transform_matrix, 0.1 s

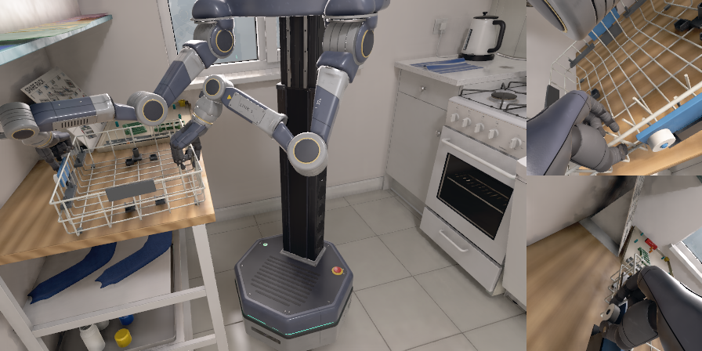R 521 -491 915, -16 -9 -98, -65 -74 17, 12, tips 16 27 124, 15 64 125, 7 45 62, -10 43 56, -22 42 51. L 331 -163 898, 0 0 -100, -76 65 0, 9, tips 15 -30 125, 15 -64 125, 6 -43 75, -10 -40 66, -21 -39 59. Base. Camera 924 474 1328, -73 -47 -50, -51 86 -6
right matrix: 0.746 -0.647 -0.157 0.521 -0.663 -0.742 -0.093 -0.491 -0.056 0.174 -0.983 0.915; gripper: 0.012; thumb: 0.016 0.027 0.124; index: 0.015 0.064 0.125; middle: 0.007 0.045 0.062; ring: -0.010 0.043 0.056; little: -0.022 0.042 0.051
left matrix: -0.646 -0.763 0.000 0.331 -0.763 0.646 -0.003 -0.163 0.003 -0.002 -1.000 0.898; gripper: 0.009; thumb: 0.015 -0.030 0.125; index: 0.015 -0.064 0.125; middle: 0.006 -0.043 0.075; ring: -0.010 -0.040 0.066; little: -0.021 -0.039 0.059
base: 0.000 0.000 0.000

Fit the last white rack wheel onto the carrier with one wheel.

right matrix: 0.746 -0.647 -0.157 0.518 -0.663 -0.742 -0.093 -0.490 -0.056 0.174 -0.983 0.915; gripper: 0.000; thumb: 0.021 0.063 0.109; index: 0.022 0.031 0.109; middle: 0.007 0.045 0.064; ring: -0.010 0.043 0.057; little: -0.021 0.041 0.052
left matrix: -0.646 -0.764 -0.002 0.331 -0.764 0.646 -0.001 -0.163 0.002 0.001 -1.000 0.898; gripper: 0.008; thumb: 0.015 -0.031 0.124; middle: 0.006 -0.044 0.075; ring: -0.010 -0.041 0.066
